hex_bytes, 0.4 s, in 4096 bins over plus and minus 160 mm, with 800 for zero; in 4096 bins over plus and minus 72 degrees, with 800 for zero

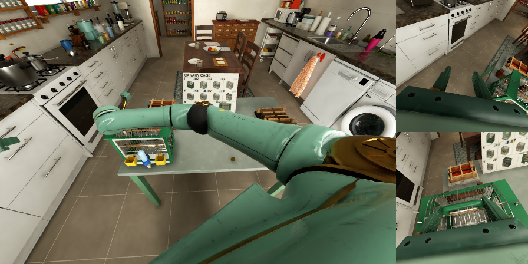R -280 405 469, -3 61 79, 100 0 4, 90. L -597 320 241, -44 57 69, 84 -1 54, 50. Base. Head -33 47. Camera 695, 0 74 68, 100 0 0

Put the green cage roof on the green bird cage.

7F57FA8017EF7F380203D8008008008008008008C5800800800800800
